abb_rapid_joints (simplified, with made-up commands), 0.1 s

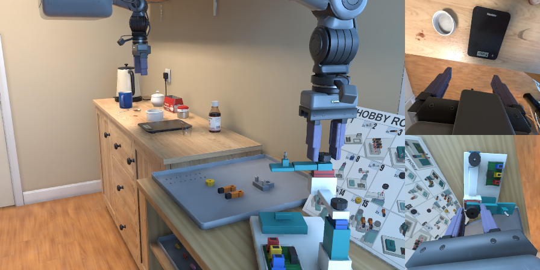R joints 49 80 -67 72 -71 -1 3, 375 -648 216, 0 0 -100, -97 22 0, 37. L joints 5 91 -21 118 -75 -6 117, 319 473 283, 0 0 -100, 0 -100 0, 94. Torso joints 742. Base. Camera -132 -1178 441, 40 88 -26, 91 -42 0
T_ROB_R: MoveAbsJ [48.9,79.8,-67.2,71.7,-70.7,-0.7,3.3], v10, fine, tool0;
T_ROB_R: g_MoveTo 36.5;
T_ROB_L: MoveAbsJ [5.0,91.4,-20.9,118.4,-75.3,-6.3,117.3], v10, fine, tool0;
T_ROB_L: g_MoveTo 94.0;
Set_torso [741.8];
Set_base [0.0,0.0,0.0];

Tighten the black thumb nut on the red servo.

T_ROB_R: MoveAbsJ [50.0,79.8,-68.5,71.7,-70.8,-0.7,-23.3], v60, fine, tool0;
